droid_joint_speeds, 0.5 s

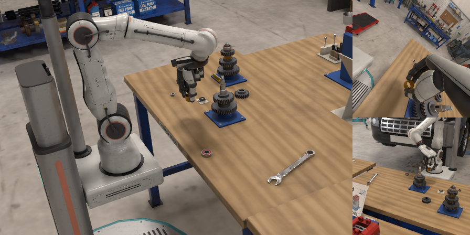R joints 11 -13 125 9 94 -138, 390 65 131, 0 0 -100, 4 100 0, 26, tips 22 44 177, 34 90 178, 9 90 178, -14 60 80, -31 59 72. Torso joints 380. Base. Camera -258 -1470 998, 31 81 -50, 91 -40 -10

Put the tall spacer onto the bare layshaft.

[0.00, -0.09, -0.25, 0.15, -0.48, 1.27, 0.92, 0.000, 0.000, 0.000, 0.000, 0.000, 0.000, 0.000, 0.000, 0.000, 0.000, 0.003, 0.000, 0.000, 0.000, 0.000, 0.000, 0.000, 0.000, 0.000]
